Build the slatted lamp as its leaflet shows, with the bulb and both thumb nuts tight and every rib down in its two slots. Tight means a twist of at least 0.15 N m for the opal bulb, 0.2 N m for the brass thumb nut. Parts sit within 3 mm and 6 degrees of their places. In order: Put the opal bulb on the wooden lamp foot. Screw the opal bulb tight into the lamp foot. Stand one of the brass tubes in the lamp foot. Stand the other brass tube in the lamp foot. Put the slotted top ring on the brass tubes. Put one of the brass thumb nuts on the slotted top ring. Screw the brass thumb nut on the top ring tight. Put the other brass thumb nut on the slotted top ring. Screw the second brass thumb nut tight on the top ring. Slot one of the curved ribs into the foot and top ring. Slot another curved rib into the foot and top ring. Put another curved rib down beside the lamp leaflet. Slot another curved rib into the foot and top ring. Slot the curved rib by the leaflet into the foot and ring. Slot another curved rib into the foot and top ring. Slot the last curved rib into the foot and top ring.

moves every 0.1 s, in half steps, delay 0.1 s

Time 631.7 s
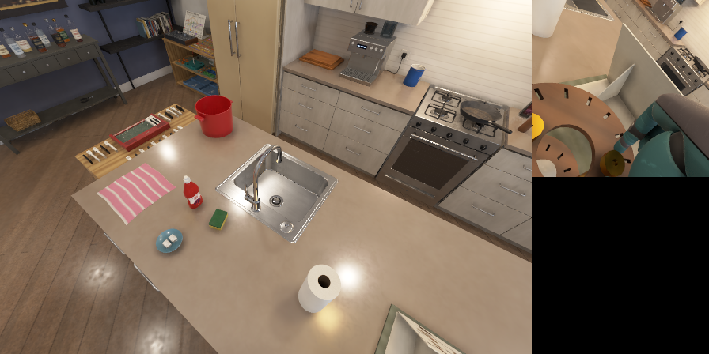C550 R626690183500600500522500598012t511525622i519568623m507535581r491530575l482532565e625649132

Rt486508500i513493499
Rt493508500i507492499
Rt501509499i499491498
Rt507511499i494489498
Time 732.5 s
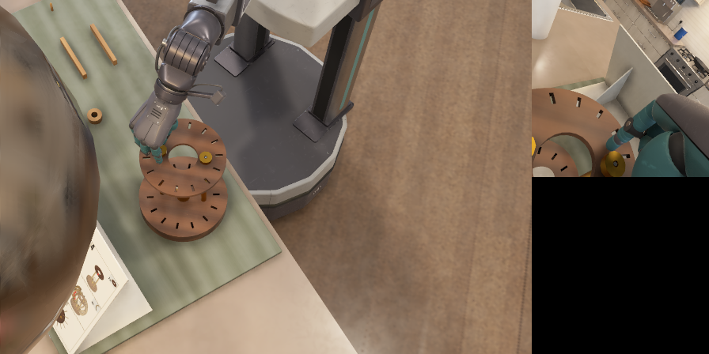C565 R474900447500600500444500417003t502530622i530562623m507534581r492530575l483532565e494859494

Rt512516497i492484495
Rt514518496i490482494
Rt516512497i492486495
Rt515513497
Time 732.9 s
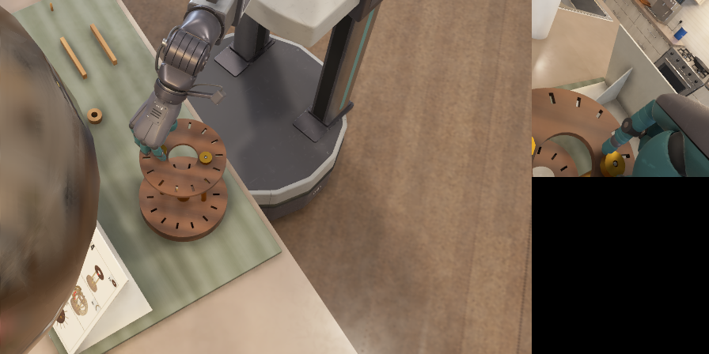C565 R474900447500600500444500417000t503534623i528557622m507534581r492530575l483532565e494858494

Rt516514495i493486495
Rt516515494
Rt516516493i493485494
Rt517518493
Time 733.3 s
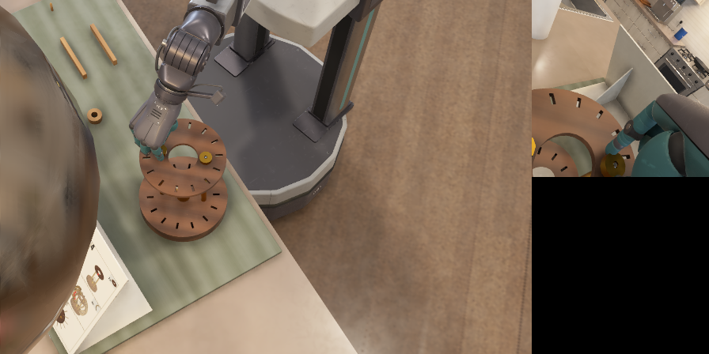C565 R474900447500600500445500417000t505532622i523560622m507534581r492530575l483532565e494859494

Rt516518493
Rt516519493
Ri499481494
Rt512513496i498487496
Rt512501499i497498499
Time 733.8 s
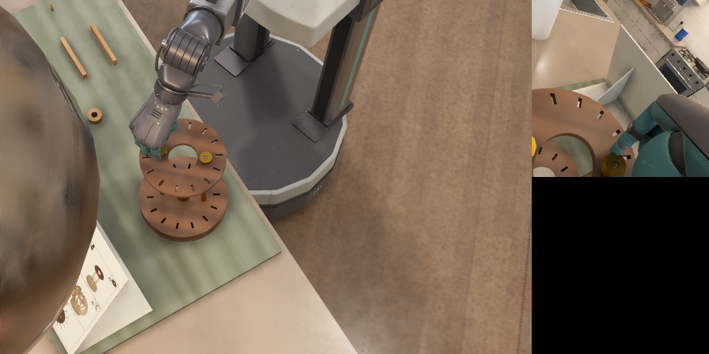C565 R473900447500600500445500417002t508531622i516562622m507534581r492530575l483532565e493859494

Rt511494500i498506500
Ri499506501
Rt505496501
Rt500498500i501502500
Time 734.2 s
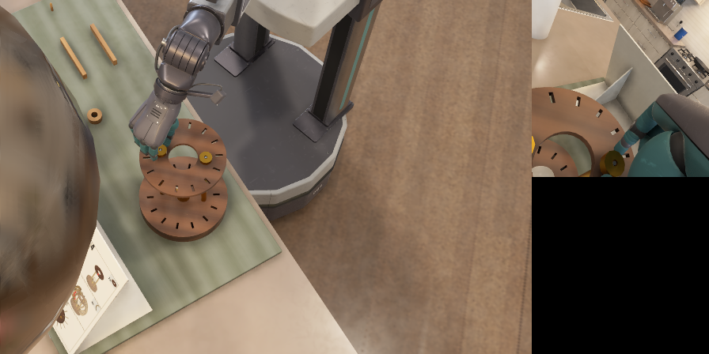C565 R474900447500600500445500417011t517525622i515568623m507534581r492530575l483532565e494859494

Ri501500500
Rt500501500i499500500
Rt500501500i499501500m500501503r500500501l500500503
Rt499501500m499501503r499501503l499501506
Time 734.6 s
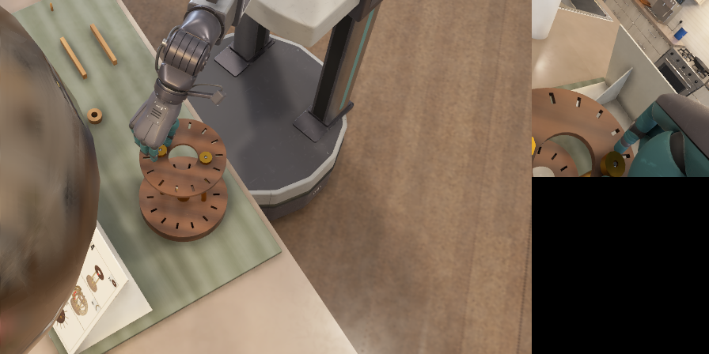C565 R474900447500600500444500417011t516525622i515568623m507534581r492530575l483532565e494859494

Ri500501500m499501503
R496494500i500501500m499501504l500501502
R498482500t499500500i500501500m500501503l500500501
R498476498i500501500l500500501
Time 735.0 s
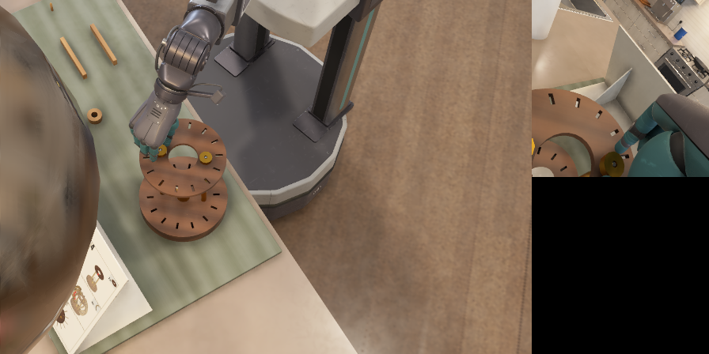C565 R474898447500600500444500417012t515525622i515569623m506536586r491531579l482532570e494857494

R498478496500502498500
R499484488t500498500i500502500
R503488478500504500500t500495500i500505500
R506492466500504500500t500492500i500508500
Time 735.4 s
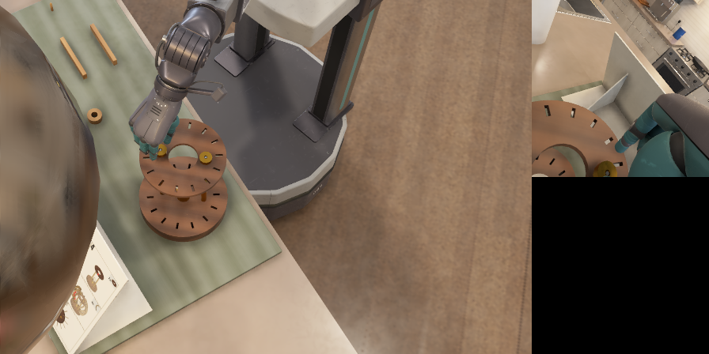C565 R475894444500600500443500418017t515522622i515572623m506536586r491531579l482532570e494854491

R507494453500506500500t500490500i500511500
R507498451t500489500i500511500
R506500460
R502500474498502500500
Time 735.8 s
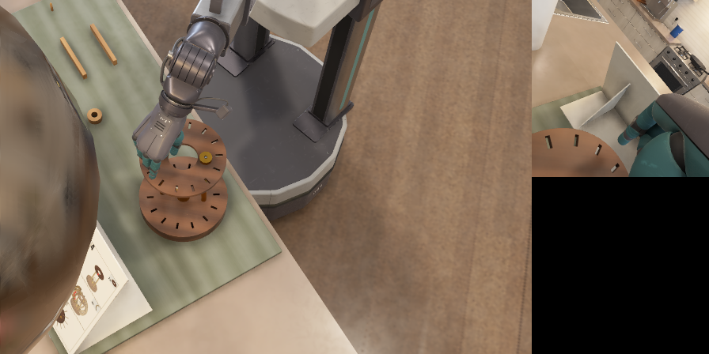C565 R477894435500600501441501419033t515512622i515584623m506536586r491531579l482532570e496853482

hold
hold
hold
Rt500499500i500501500m500500501
Rt500496501i502506500m499504506
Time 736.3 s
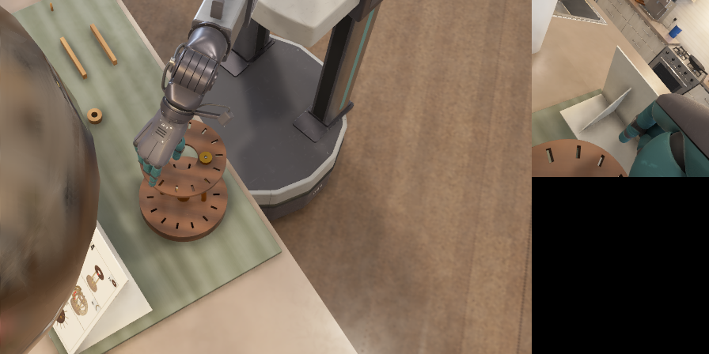C565 R477894434500600500440500420036t515510622i515585623m506536587r491531579l482532570e496853481

Rt500489501i503512498m498520526
Rt500484500i506516497m498550535
Rt500484499i506514497m501560528
Ri505508498m502547512
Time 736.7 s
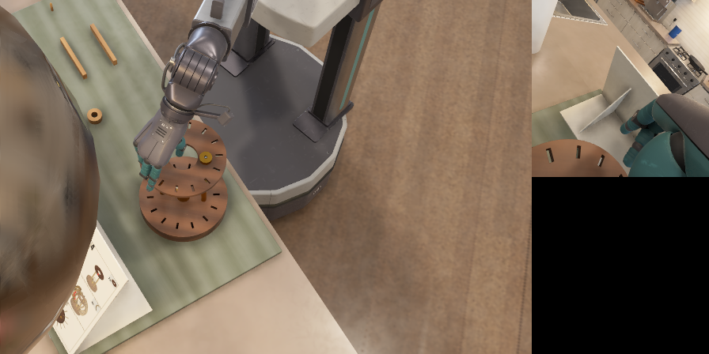C565 R477894434500600500440500420079t515495623i521600620m504579622r491531579l482532570e496853481

Rm502526501
hold
hold
R496504500t500503500i501497501m500497499
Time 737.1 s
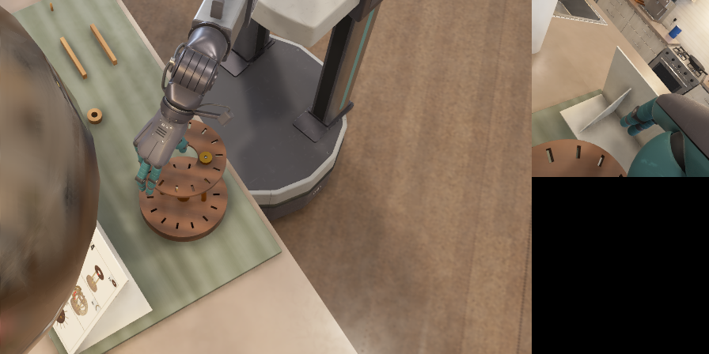C565 R477894434500600500440500420093t515490622i523603619m506604623r491531579l482532570e496853481

R496508500t500507500i500494502m500493500
R498514500t500510500i500491503m500490500
R498516498t500505501i500499500m500498500r500500499
R498516498t501521501i500491502m500489500r500499496l501500498
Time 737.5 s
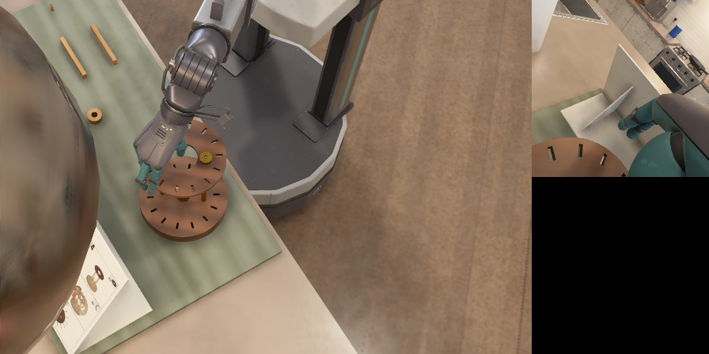C565 R477896434500600500440500420082t515499622i523596621m506596623r491531579l482532570e496855481

R496516500t500502500i500498501m500499500r500500499l500500501
R496516500t500504500i500497501m500497500l500500501
R496514500t500494499
R498508500t500497499
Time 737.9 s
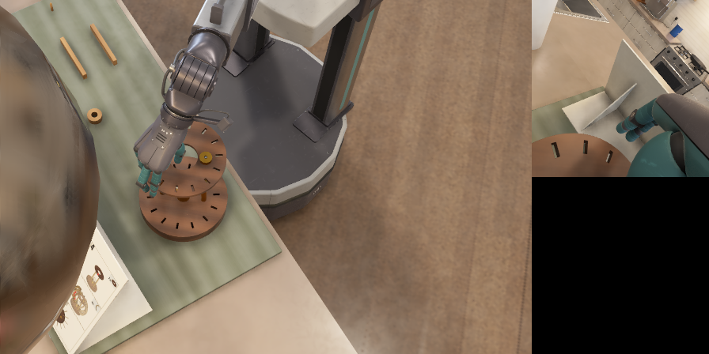C565 R477900434500600500440500420074t515504623i524593622m506593623r491531578l482532570e496858481

hold
hold
Rt500499500
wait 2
R496502500
R496506500
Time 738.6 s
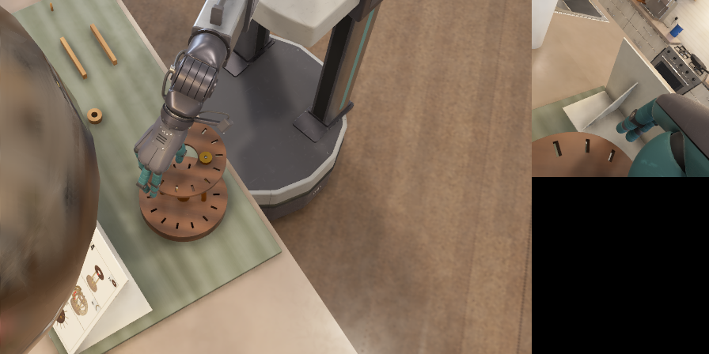C565 R477900434500600500440500420076t515502622i524593622m506593623r491531578l482532570e496858481

R498510500
R498512500
R498512500
R496512502
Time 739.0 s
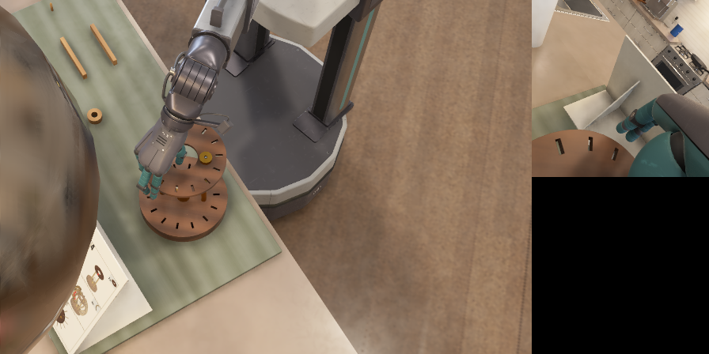C565 R477902433500600500440500420076t515502622i524593622m506593623r491531578l482532570e496860481

R496512502
R496512500
R496510498
hold
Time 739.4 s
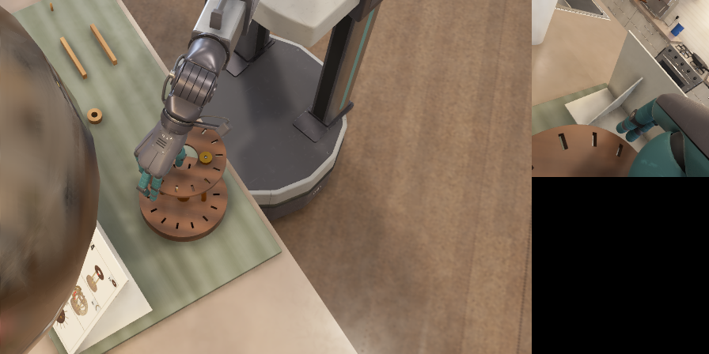C565 R477905433500600500440500420076t515502622i524593622m506593623r491531578l482532570e496862481

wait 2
Rt500503500i500497501m500497500
Rt500507500i500493501m500494500
Rt500510500i500490501m500491500
Rt500510500i500489500m500489500
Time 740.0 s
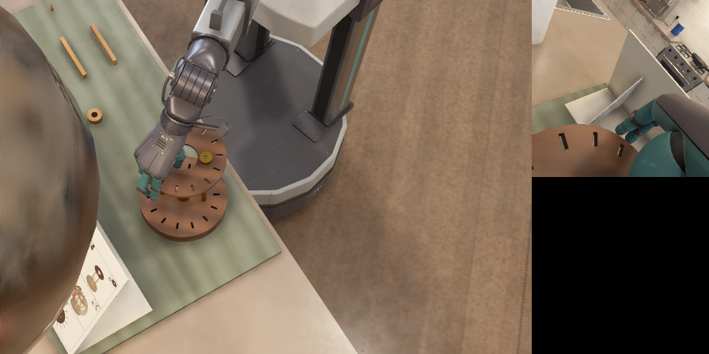C565 R477905433500600500440500420061t515509622i524585623m506586623r491531578l482532570e496862481

Rt500508500i500490500m500490500
Rt500506500i500497500m500495500
R496500500t500506500i500497500m500496500
Rt501513498i499490499m500490497r500499498l501500499
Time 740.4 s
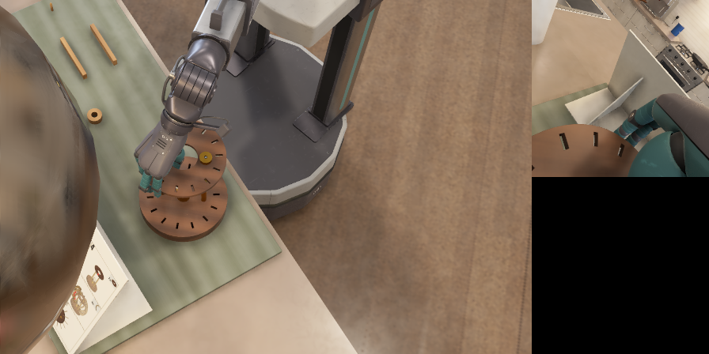C565 R477905433500600500440500420052t515513622i524580623m506580623r491531578l481532570e496862481

Rt502532491i498480497m500480494r500499496l502499496
Rt504544483i497473495m499473491
Rt504538487i497478496m499478493r500499496l502500496
Rt503531490i498483497m500484494r500499496l502500496
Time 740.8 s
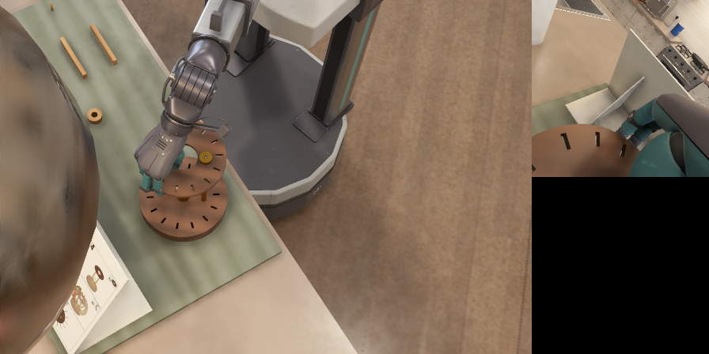C565 R477906433501600499440500420039t514518622i524572623m505570623r491530575l483531566e496863482

Rt503523494i498489499m501491497r500499496l501500496
Rt501518496i499493499m501496498r500499496l501499496
Rt501513498i499495500m500498499r500499496l501499496
Rt501511498i499495499m500497498r500499496l501500496
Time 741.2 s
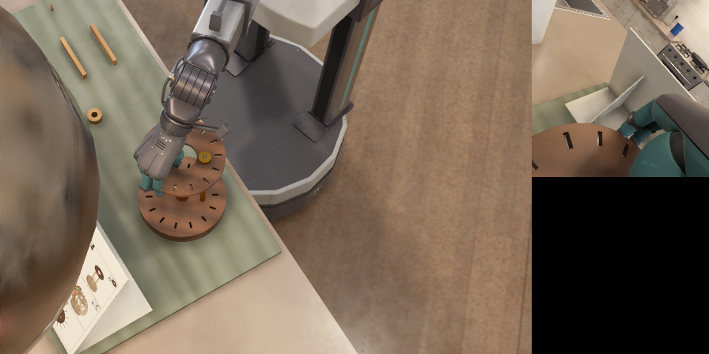C565 R476906433501600499440500420043t515517622i525575623m506574624r492529570l483530560e496863482

Rt501509499i498495500m500497499r500499496
Rt500508499i498496500m500496499r500500497l500501500
Rt500507499m500496499r500501499l500500503
Rt501506499i499496500m500496499r500501501l500500505
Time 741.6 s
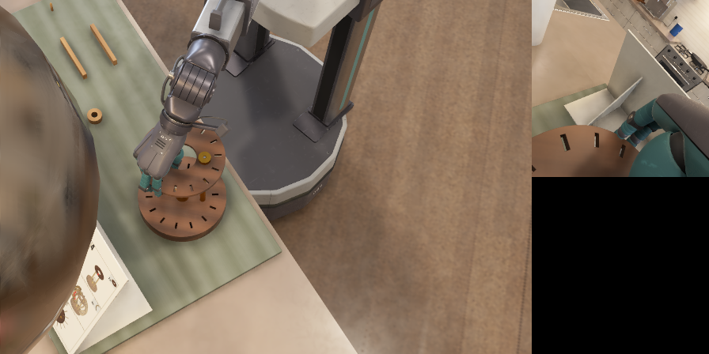C565 R476905433500600499440499420047t514515623i524576623m506576624r492529568l483531560e496863482

Ri499497500m500496499r500501503l500500505
Rt501505499m500497499l500500502
Rt500503499i499499499m500498499r500501503l500500502
Ri499500500m500499500r500501503l500500503
Ri499494500m500497499r499502507l500502508
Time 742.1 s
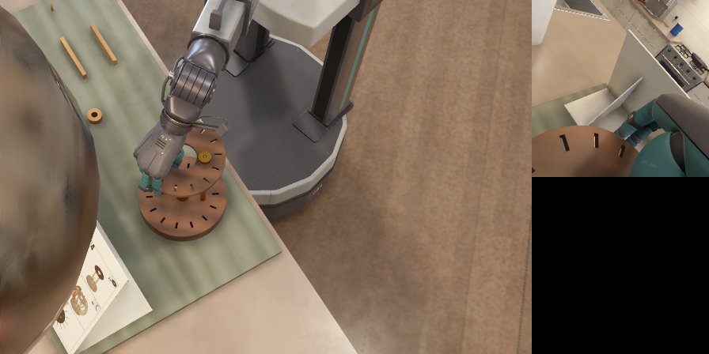C565 R476905433500600499440499420049t514514623i524578623m506578624r492530572l482531564e496863482

Rt501511498i499490499m500493498r499501505l500501506
Rt502524495i499483498m500486496r499500500l501501501
Rt504537488i498478495m500480493r500499496l501499496
Rt504532490i497482496m500484494l502499496
